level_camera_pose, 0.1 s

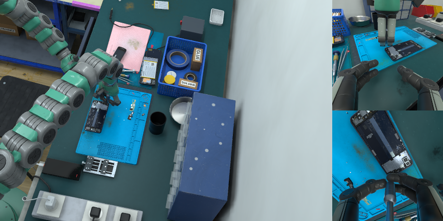R -61 1491 968, -1 100 0, -78 -1 62, 1, tips 0 -10 129, 12 6 131, -12 10 131. L -158 1479 1041, 66 52 -55, -64 0 -77, 40, tips 0 29 145, 12 -28 146, -12 -28 147. Camera 1531, 11 84 53, 99 -13 0
R485873492499600500422499562001t500500500i500500500m500500500 L461870510566552445436500423040t500500500i500500500m500500500

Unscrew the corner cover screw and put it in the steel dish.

R485873493499600500406499533000t500502498i500498499m500498499
